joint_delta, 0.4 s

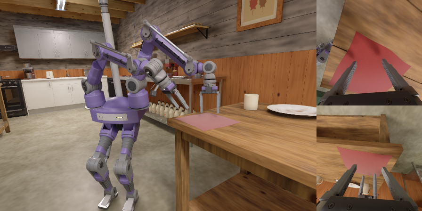R joints -60 47 104 24 69 -79, 209 513 837, -30 50 -81, -76 -64 -11, 77. L joints 77 25 129 15 85 -90, 84 660 785, 9 2 -100, 21 98 4, 77. Torso joints 221. Camera 1043 594 1021, -95 -23 -21, -23 97 -4

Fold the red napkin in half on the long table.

R499626447506531521500 L495566460468516272500
